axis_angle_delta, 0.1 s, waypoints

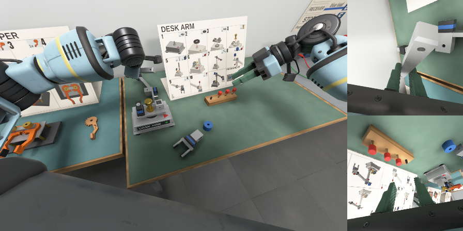R 646 -147 133, 2 67 -74, -100 6 3, 38. L 658 270 116, 62 35 -71, -76 3 -65, 17. Base. Head 11 52. Camera 219 14 398, 61 12 -79, 19 -98 0

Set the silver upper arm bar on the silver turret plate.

right position: 0.9 -1.0 0.1; rotation: 0.58 -0.58 0.57 4.4
left position: -3.4 -4.7 4.0; rotation: -0.62 -0.35 0.70 35.9; gripper: 0.0
base: 0.0 0.0 0.0
head: -0.1 0.0
